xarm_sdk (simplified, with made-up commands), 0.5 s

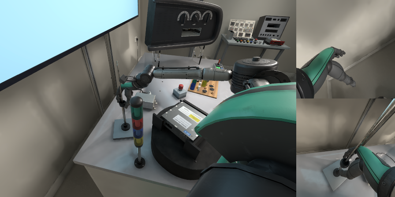R 526 -304 971, -1 30 -95, 100 -3 -1, 42, tips 15 18 125, 24 75 125, 6 75 125, -10 40 65, -21 39 59. L 449 280 947, -1 0 -100, -82 -57 1, 96, tips 15 12 123, 21 -106 124, 4 -106 125, -13 -107 122, -28 -104 102. Base. Head -42 38. Camera 81 -58 1412, 56 -53 -64, -67 -74 3
right.set_servo_cartesian([526.1, -304.0, 971.4, -179.1, -17.7, 88.2])
right.set_gripper_position(368)
right.move_thumb(14.5, 18.5, 124.6)
right.move_index(23.8, 74.9, 125.2)
right.move_middle(6.4, 75.2, 124.9)
right.move_ring(-10.2, 40.2, 65.4)
right.move_little(-21.1, 39.0, 59.1)
left.set_servo_cartesian([449.3, 280.0, 946.6, 179.4, 0.5, -55.1])
left.set_gripper_position(850)
left.move_thumb(15.1, 12.0, 123.1)
left.move_index(21.1, -105.7, 124.2)
left.move_middle(4.0, -106.2, 125.3)
left.move_ring(-12.5, -106.9, 121.5)
left.move_little(-28.1, -104.4, 102.2)
base.move(0.0, 0.0, 0.0)
head.move(-41.9, 37.9)

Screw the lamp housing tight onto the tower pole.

right.set_servo_cartesian([528.6, -306.5, 972.8, -179.7, -18.5, 131.9])
right.set_gripper_position(308)
right.move_thumb(14.5, 23.5, 124.7)
right.move_index(23.8, 70.9, 125.2)
right.move_middle(6.4, 69.8, 124.9)
right.move_ring(-10.2, 40.2, 65.5)
right.move_little(-20.8, 39.0, 59.1)
left.set_servo_cartesian([449.2, 279.9, 946.9, 179.5, 0.5, -55.1])
base.move(-0.2, -0.1, 0.0)
